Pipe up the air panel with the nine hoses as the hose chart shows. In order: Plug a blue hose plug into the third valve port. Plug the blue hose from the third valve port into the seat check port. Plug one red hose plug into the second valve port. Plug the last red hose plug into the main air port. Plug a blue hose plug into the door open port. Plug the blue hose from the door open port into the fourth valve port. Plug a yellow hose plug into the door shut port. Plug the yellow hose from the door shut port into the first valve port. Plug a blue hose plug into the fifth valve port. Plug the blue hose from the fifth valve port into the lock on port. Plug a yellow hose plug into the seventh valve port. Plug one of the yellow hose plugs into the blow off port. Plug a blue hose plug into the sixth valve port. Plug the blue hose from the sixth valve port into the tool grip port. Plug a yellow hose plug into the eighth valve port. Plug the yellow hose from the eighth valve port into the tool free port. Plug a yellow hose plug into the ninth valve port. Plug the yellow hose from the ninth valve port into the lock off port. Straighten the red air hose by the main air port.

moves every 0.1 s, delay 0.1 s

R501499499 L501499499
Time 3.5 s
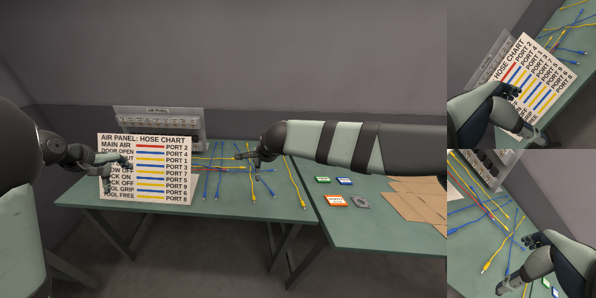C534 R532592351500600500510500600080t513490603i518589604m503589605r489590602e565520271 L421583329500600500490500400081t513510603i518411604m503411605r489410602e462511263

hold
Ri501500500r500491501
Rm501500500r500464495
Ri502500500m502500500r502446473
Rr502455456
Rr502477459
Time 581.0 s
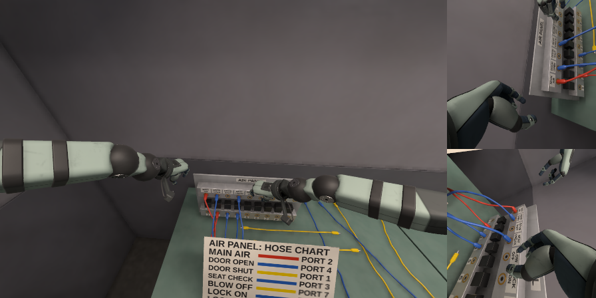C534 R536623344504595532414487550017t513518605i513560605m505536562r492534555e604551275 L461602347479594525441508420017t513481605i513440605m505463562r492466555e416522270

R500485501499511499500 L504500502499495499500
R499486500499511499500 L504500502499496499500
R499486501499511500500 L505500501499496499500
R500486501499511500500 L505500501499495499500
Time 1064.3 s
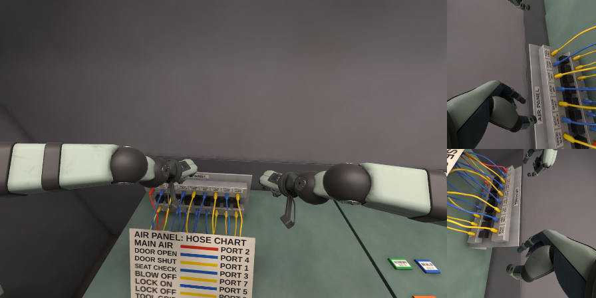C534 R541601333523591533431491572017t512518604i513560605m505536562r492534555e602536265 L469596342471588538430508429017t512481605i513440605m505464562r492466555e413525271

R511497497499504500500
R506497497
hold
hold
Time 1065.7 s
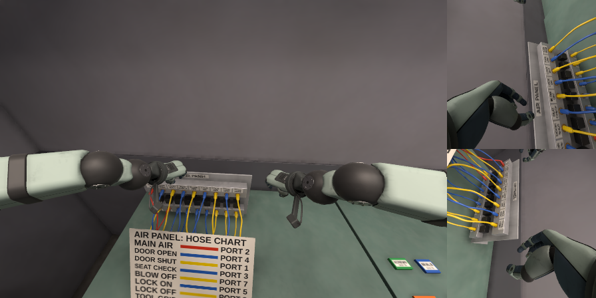C534 R545600332524592531434492575017t512518604i513560605m505536562r492534555e604535262 L457598342477588542424511435007t513474604i513446604m505464562r492466555e394539265

L474505500501506498500e469543488
L475505500501505498500
L477507499502505498500e479542488
L478507499502506498500
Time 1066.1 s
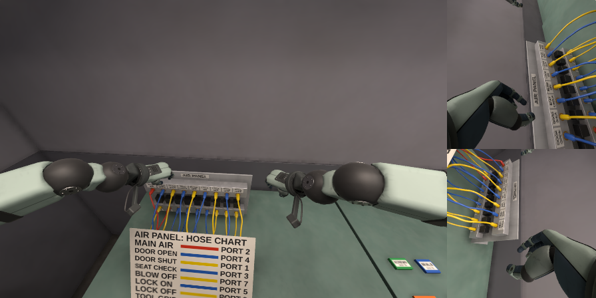C534 R546600332524592531434492575017t512518604i513560605m505536562r492534555e604535262 L447600342483588545420515442010t513476604i513444605m505464562r492466556e386552260

L478508500502506498500e487537488
L479508500502506498500
L480509500501505498500
R501499499 L482509500501505498500
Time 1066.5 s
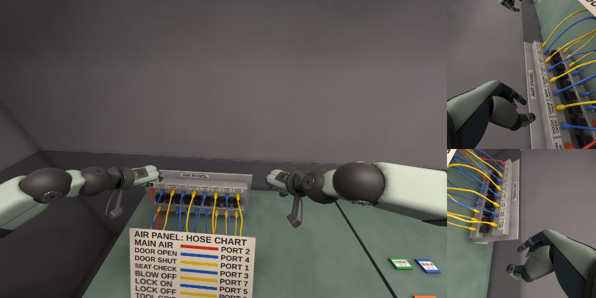C534 R546599332524592531434492575017t512518604i513560605m505536562r492534555e604535262 L438603342490587549416519449011t513477605i513444605m505464563r492466556e379568254

L484509499501506498500
L485509499501506498500
L486511500501506498500
L486514500501506498500
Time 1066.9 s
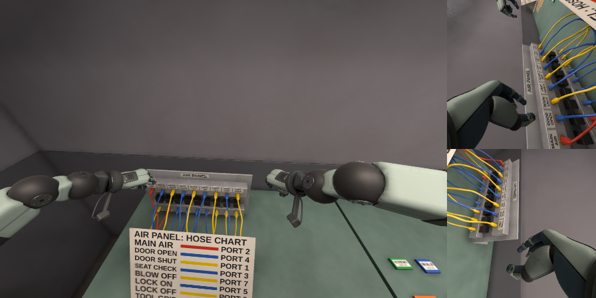C534 R546599332524592531434492575017t512518604i513560605m505536562r492534555e604535262 L431607343497586551413522457011t513477605i513444605m505464563r492466556e378577250

L486517500501506498500
L486520500501507498500
L487522500501507498500
L488523500501507499500
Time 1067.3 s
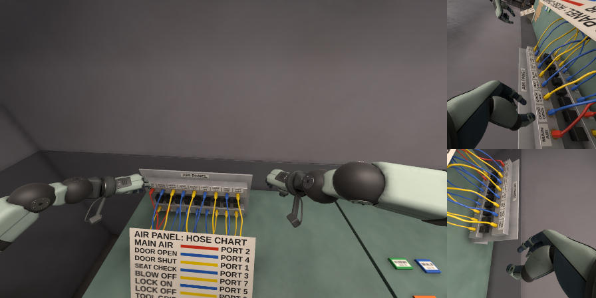C534 R546599332524592531434492575017t512518604i513560605m505536562r492534555e604535262 L424616343506585552409526467011t513477605i513444605m505464563r492466556e377582248

L489523501501506499500
L490524501500506498500
L493524501500506498500
L495523501501506498500
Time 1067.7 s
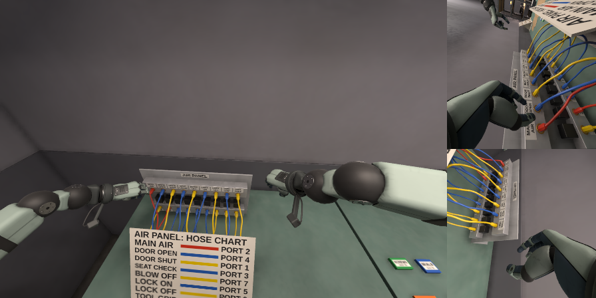C534 R546599332524592531434492575017t512518604i513560605m505536562r492534555e604535262 L420625344512585552408528475011t513477605i513444605m505464563r492466556e377582248

L498521501501506499500
L500520503501504499500
L502517506
L504514507500500500500
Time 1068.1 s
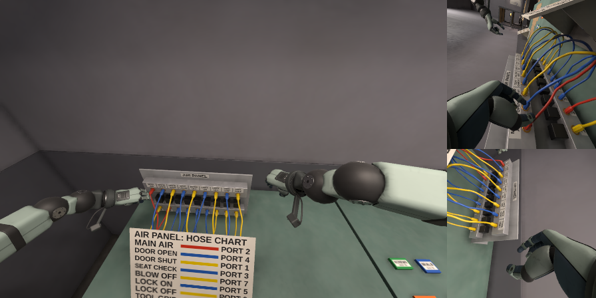C534 R546599332524592531434492575017t512518604i513560605m505536562r492534555e604535262 L419636346518584551406531483011t513477605i513444605m505464563r492466556e379576255

L504510506
L504507505
L503503502
hold
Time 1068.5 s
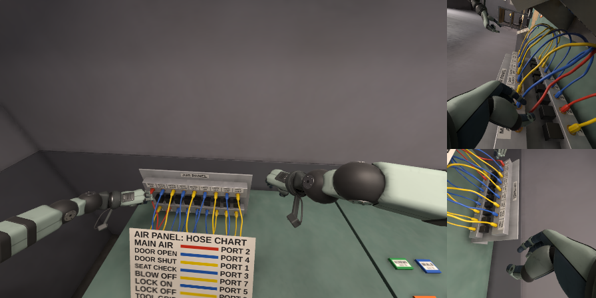C534 R546599332524592531434492575017t512518604i513560605m505536562r492534555e604535261 L420640349518584551406531482011t513477605i513444605m505464563r492466556e380574259

hold
hold
hold
hold
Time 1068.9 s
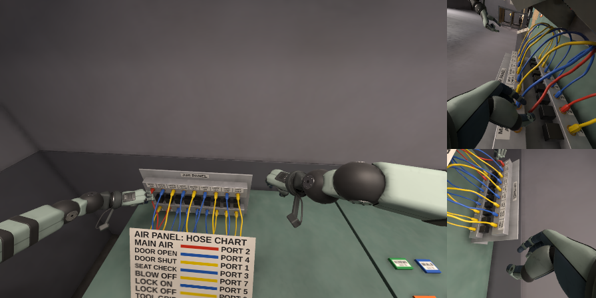C534 R546599332524592531434492575017t512518604i513560605m505536562r492534555e604535262 L420640349518584551406531482011t513477605i513444605m505464563r492466556e380574260

L501497499
hold
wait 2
L501499499
L501501500
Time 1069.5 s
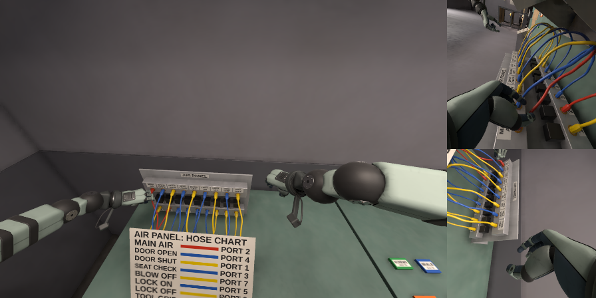C534 R546599332524592531434492575017t512518604i513560605m505536562r492534555e604535262 L420640349518584551406531482011t513477605i513444605m505464563r492466556e380574260

L502502500
L502503501
L502503501
L502504501
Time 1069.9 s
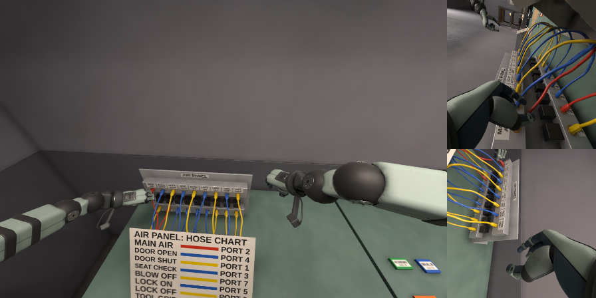C534 R546599332524592531434492575017t512518604i513560605m505536562r492534555e604535262 L420641350518584551406531482011t513477605i513444605m505464563r492466556e381573262

L502504501
L502504501
L502504501
L502503501
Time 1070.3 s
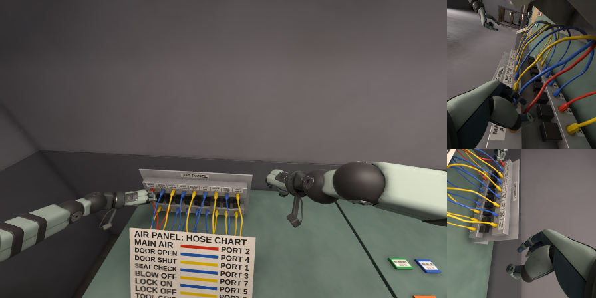C534 R546599332524592531434492575017t512518604i513560605m505536562r492534555e604535261 L421643351518584551406531482011t513477605i513444605m505464563r492466556e382573264

L502502501
hold
L501500499
hold
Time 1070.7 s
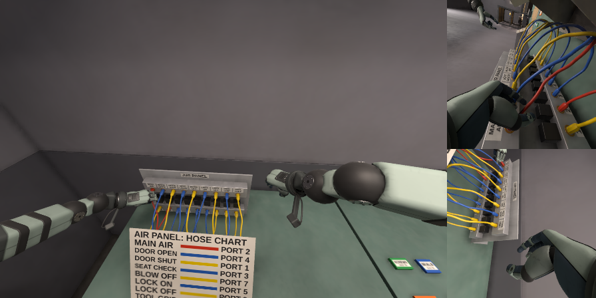C534 R546599332524592531434492575017t512518604i513560605m505536562r492534555e604535261 L421645352518584551406531482011t513477605i513444605m505464563r492466556e382573265

hold
Lt500498500
Lt500495500i500503500
Lt500494500i500504500
Lt500495500
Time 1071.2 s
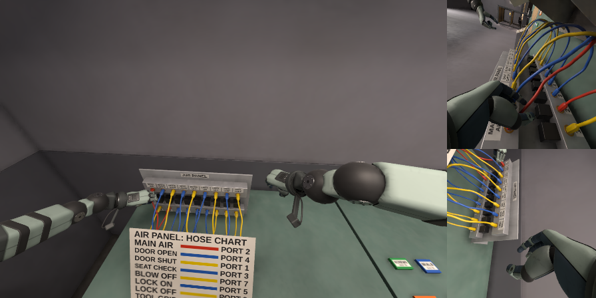C534 R546599332524592531434492575017t512518604i513560605m505536562r492534555e604535261 L421645352518584551406531482008t513475605i513445605m505464563r492466556e383574265

Lt500495500i500504500
Lt500495500i500504500
Lt500495500i500504500
Lt499495500i500504500
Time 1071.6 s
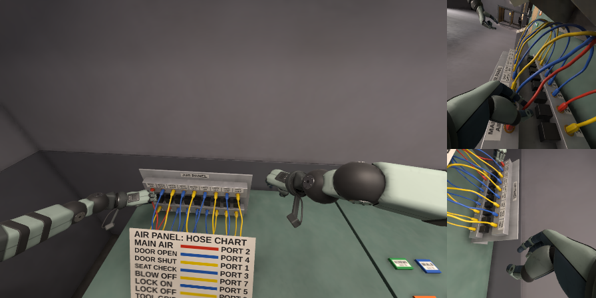C534 R546599332524592531434492575017t512518604i513560605m505536562r492534555e604535261 L421645352518584551406531482000t513468605i513450605m505464563r492466556e383574265

Lt500495500i501505500
Lt500495500
Lt500494500i500505500
Lt500493499i500506499
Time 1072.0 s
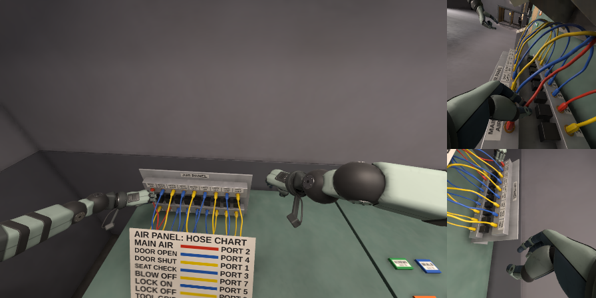C534 R546599332524592531434492575017t512518604i513560605m505536562r492534555e604535261 L421645352518584551406531482000t512466606i514452606m505464563r492466556e383574265

Lt500494499i501508499
Lt501489497m500500499r500500499
Lt501488497i501509498m500500498r500500498
Lm500500497
Lr500500497
Lm500500497
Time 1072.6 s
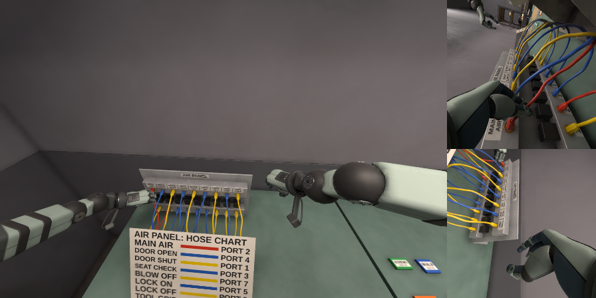C534 R546599332524592531434492575017t512518604i513560605m505536562r492534555e604535261 L421645352518584551406531482000t512466606i513453606m505463561r492466554e383574265

L501498498500501500500
L500498498m500500498r500499499
L500497497499502500500r500499499
L500496496499502500500
L500496496498503500500
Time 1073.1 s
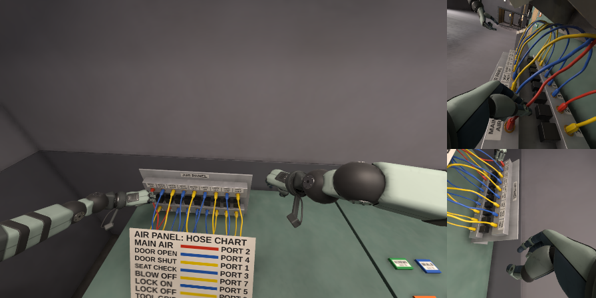C534 R546599332524592531434492575017t512518604i513560605m505536562r492534555e604535261 L421644351519584550406531484000t512465606i513453607m505463558r492466551e383573265

L499496496498504501500
L499495496498504501500
L499495496497504501500
L498495496497504500500
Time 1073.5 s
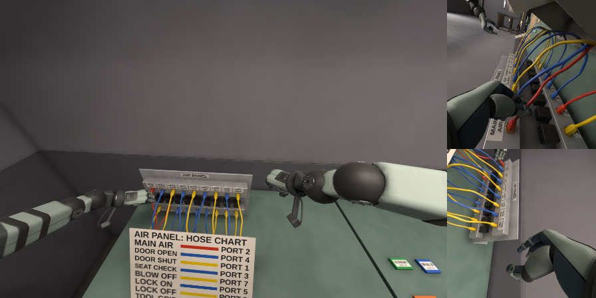C534 R546599332524592531434492575017t512518604i513560605m505536562r492534555e604535261 L420643350521586547405530487000t512465606i513453607m505463558r492465551e383572266

L498495496498504500500
L498496496498504501500
L499495497497504501500
L499495497497504500500
